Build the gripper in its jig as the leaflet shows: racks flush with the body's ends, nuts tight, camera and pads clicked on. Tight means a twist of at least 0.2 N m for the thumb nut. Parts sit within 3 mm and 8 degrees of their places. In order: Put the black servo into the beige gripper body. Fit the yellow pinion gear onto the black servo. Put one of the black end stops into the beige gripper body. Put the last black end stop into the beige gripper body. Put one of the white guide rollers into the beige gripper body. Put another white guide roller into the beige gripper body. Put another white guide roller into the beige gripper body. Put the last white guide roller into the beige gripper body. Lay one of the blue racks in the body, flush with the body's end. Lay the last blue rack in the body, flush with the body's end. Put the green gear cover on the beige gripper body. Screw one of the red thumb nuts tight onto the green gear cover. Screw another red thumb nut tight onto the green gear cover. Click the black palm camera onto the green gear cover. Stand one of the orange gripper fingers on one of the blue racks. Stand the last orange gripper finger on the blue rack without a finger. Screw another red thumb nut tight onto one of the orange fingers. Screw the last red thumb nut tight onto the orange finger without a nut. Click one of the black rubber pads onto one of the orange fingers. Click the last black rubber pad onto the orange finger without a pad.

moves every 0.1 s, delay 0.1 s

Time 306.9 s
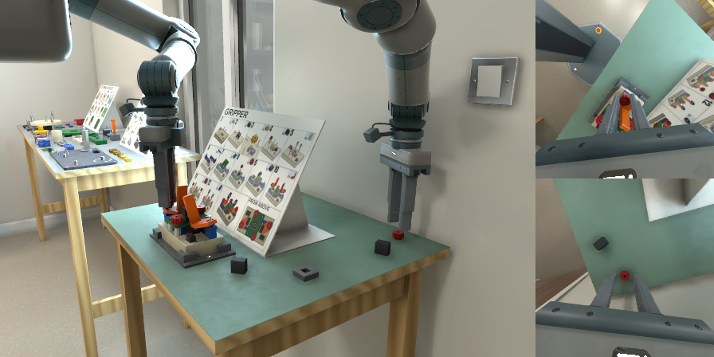C514 R572583467500600500480500598040e537471403 L445571470500600500538500593024e439477550

L498499500500572500500
L498499500500568500500
L499499500500549500500
hold
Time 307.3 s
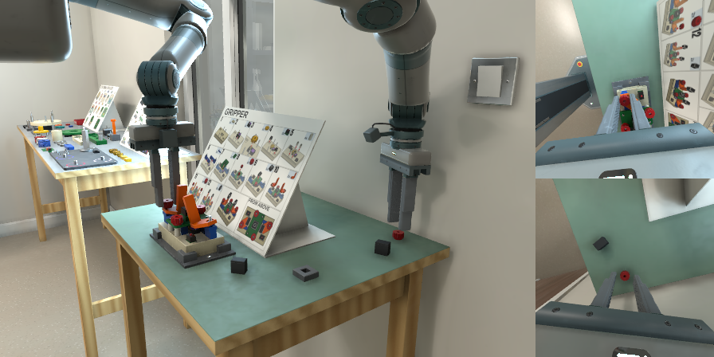C514 R572583467500600500480500598040e537471403 L445571470500600500591500541024e449464544

L499499500500510500500
hold
hold
hold
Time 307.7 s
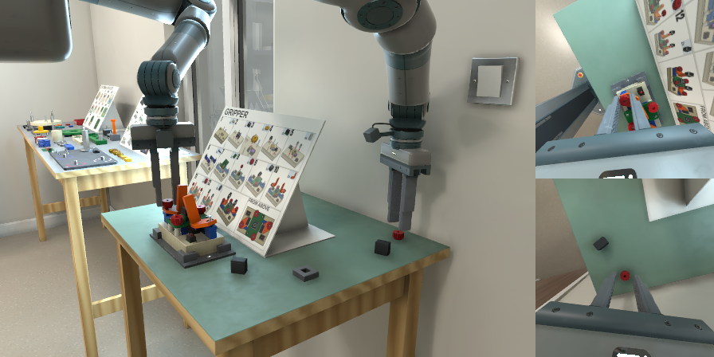C514 R572583467500600500480500598040e537471403 L445571470500600500594500533024e450462543

hold
L498499500500477500510
L498499500500454500506
L498500501500436500500
L498500501500430500500
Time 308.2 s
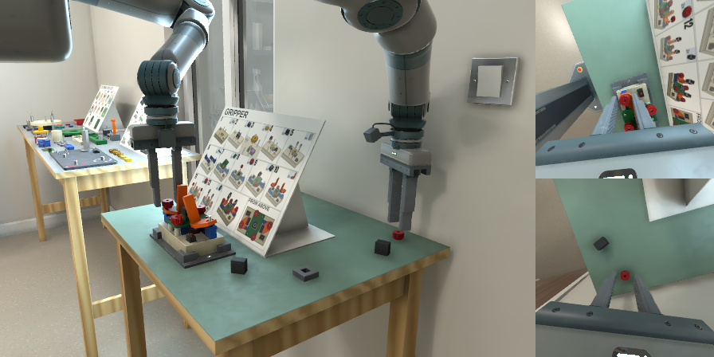C514 R572583467500600500480500598040e537471403 L445571470500600500581500559030e445469547

L499500501500428500500
L499500500500428500500
L499500500500428500500
L498500500500432499500
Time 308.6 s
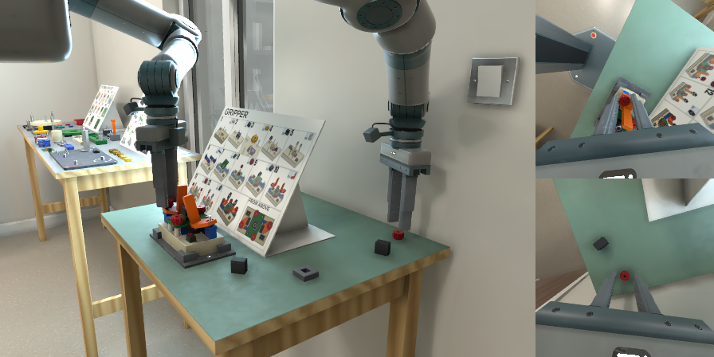C514 R572583467500600500480500598040e537471403 L445571470500600500511500599030e434483551

L499500500500451499500e481524503
L499500500500477499488
L499499500500514500500
L499499499500543500500
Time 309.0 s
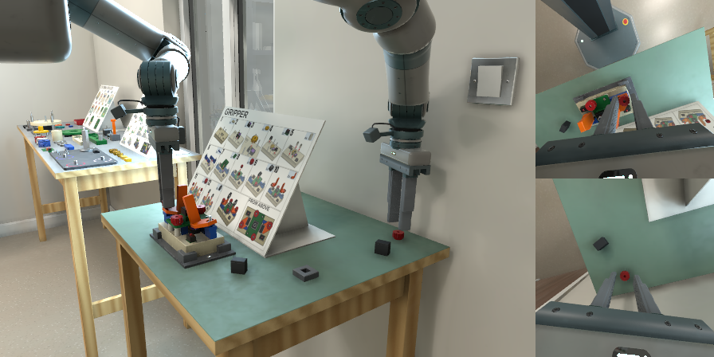C514 R572583467500600500480500598040e537471403 L445571470501600500462500592024e430489552

L499499499500562500500
L499499499500569500500
L499499500500571500500
L498499500500572500500
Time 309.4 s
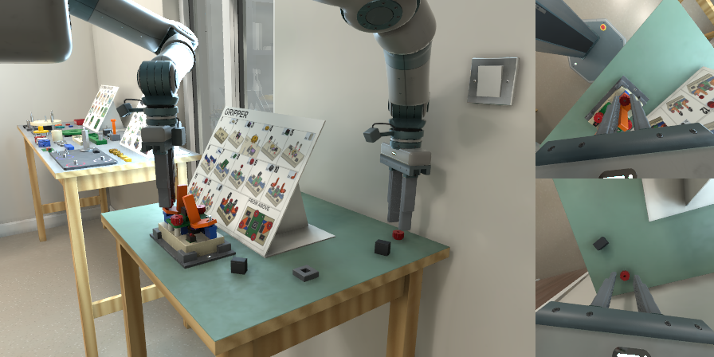C514 R572583467500600500480500598040e537471403 L445571470500600499528500596024e439477550

L498499500500572500500
L498499500500568500500e530456480
L499499500500549500500
L499499500500523500510
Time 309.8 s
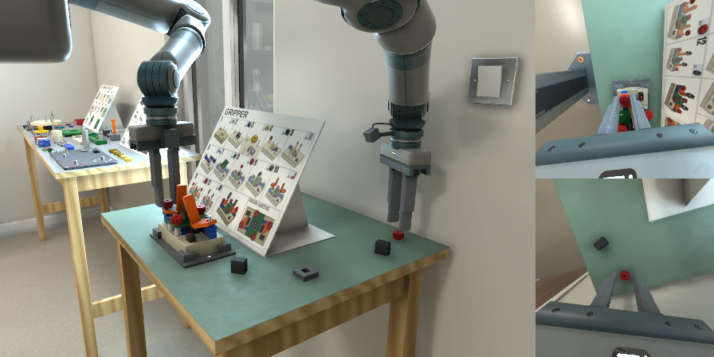C514 R572583467500600500480500598040e537471403 L445571470500600499588500547024e449464544

L499499500500487500506
L498499500500457500500
L498500501500438500500
L498500501500431500500
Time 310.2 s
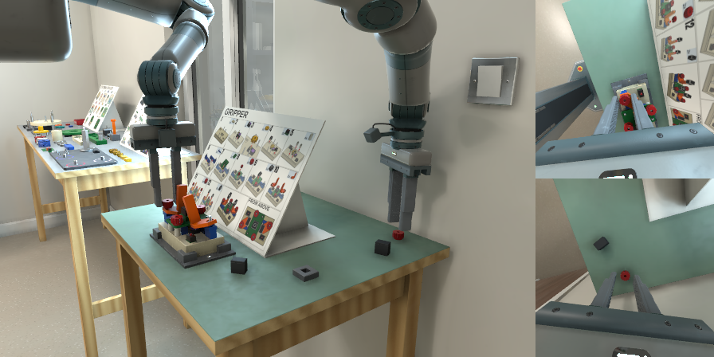C514 R572583467500600500480500598040e537471403 L445571470500600499580500560030e445469547

L499500501500429500500
L499500500500428500500
L499500500500428500500
L499500500501432500500
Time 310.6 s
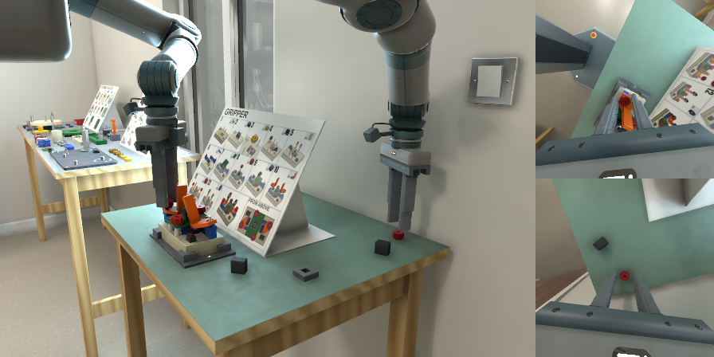C514 R572583467500600500480500598040e537471403 L445571470500600499511501599030e434483551

L499499500501451500500
L499499500500477499488
L499499500500513499500
L499500500500543499500e518473500
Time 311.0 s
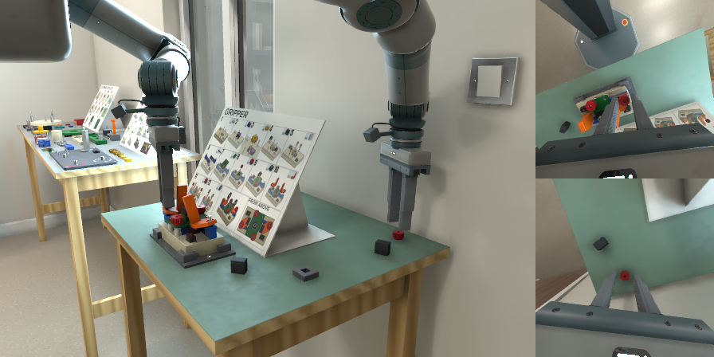C514 R572583467500600500480500598040e537471403 L445571470500600500462500592024e430489552

L499500500500562500500
L499499499500570500500
L499499499500571500500
L498499499500572500500
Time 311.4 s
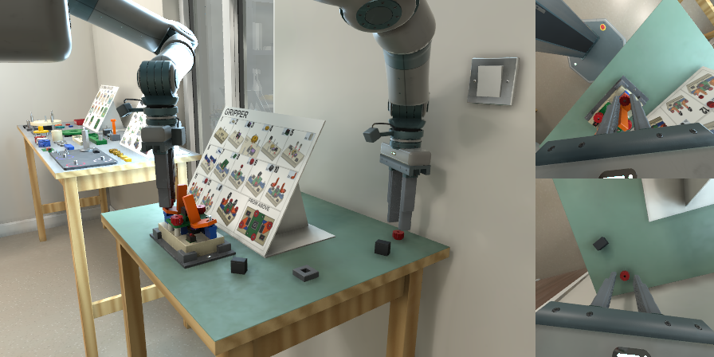C514 R572583467500600500480500598040e537471403 L445571470500600500528500596024e439477550

L498499500500572500500
L498499500500568500500
L499499500500549500500
L499499500500523500510
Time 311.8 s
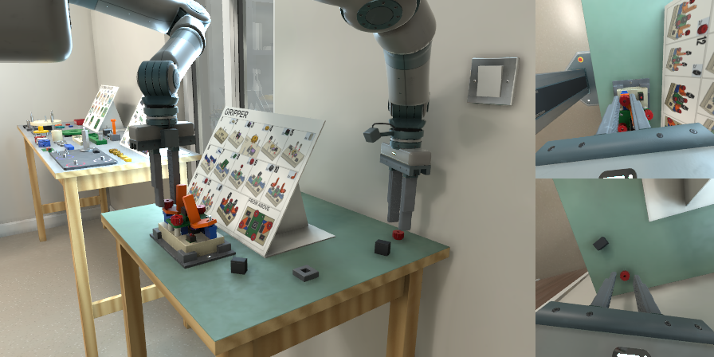C514 R572583467500600500480500598040e537471403 L445571470500600499589500546024e448464545

L499499500500487500506
L498500501500457500500e483521513
L498500501500438500500
L498500501500430500500
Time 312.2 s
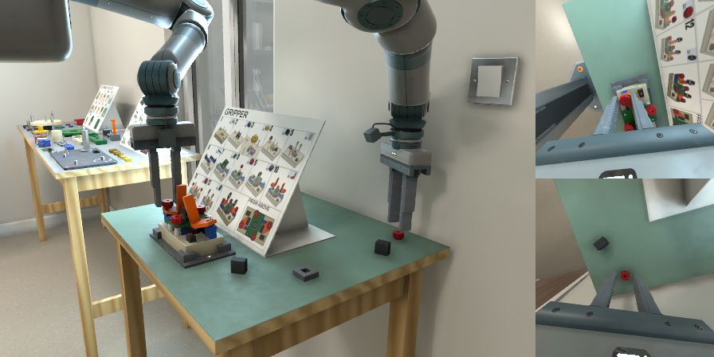C514 R572583467500600500480500598040e537471403 L445571470500600499580500559030e445469547

L499499500500429500500
L499499500500428500500
L499500500500428500500
L498500500501432500500
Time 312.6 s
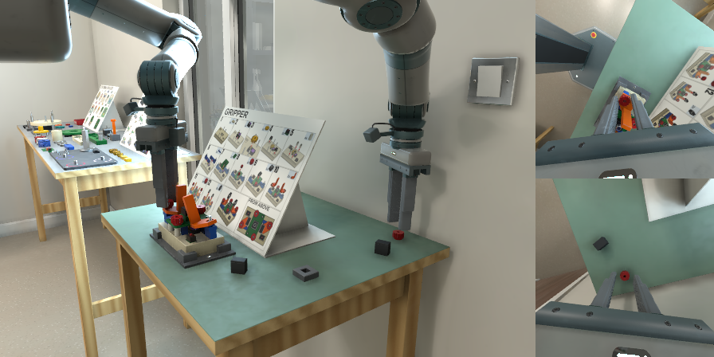C514 R572583467500600500480500598040e537471403 L445571470500600499511501599030e434483551

L498500500501451500500
L499500500500477499488
L500500500500513499500
L499500500500543499500
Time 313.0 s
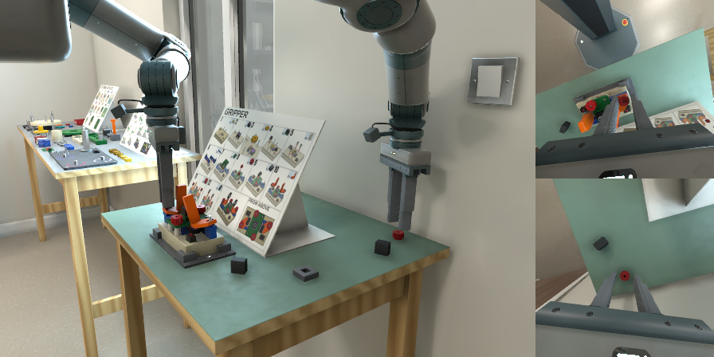C514 R572583467500600500480500598040e537471403 L445571470500600500462500592024e430489552

L499500500500562500500
L499500500500570500500
L499500499500572500500
L499499499500572500500
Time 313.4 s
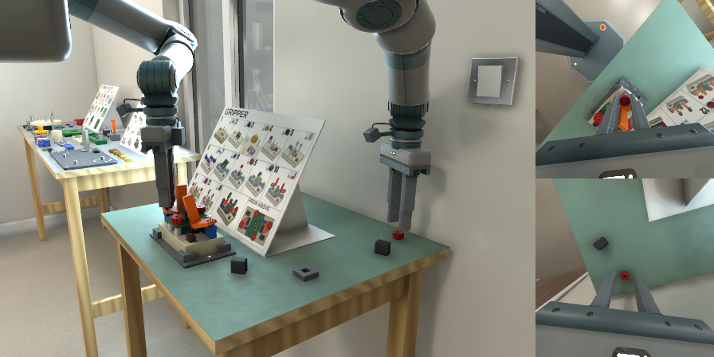C514 R572583467500600500480500598040e537471403 L445571470500600499528500596024e439477550

L499499499500572500500e532455483
L499499500500568500500
L498499501500549500500
L498499501500523500510
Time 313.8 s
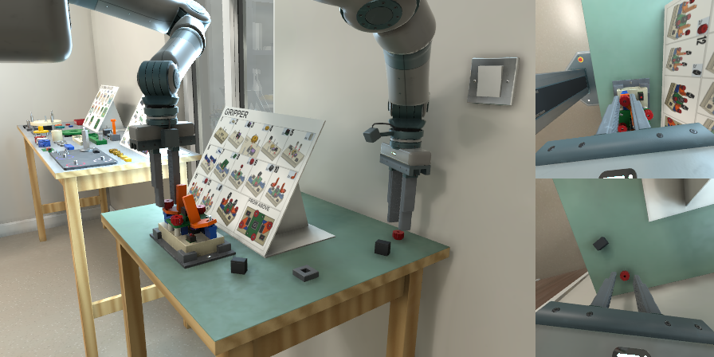C514 R572583467500600500480500598040e537471403 L445571470500600499589500546024e448464545

L498499500500486500506
L498500500500457500500
L498500500500438500500
L499500501500431500500
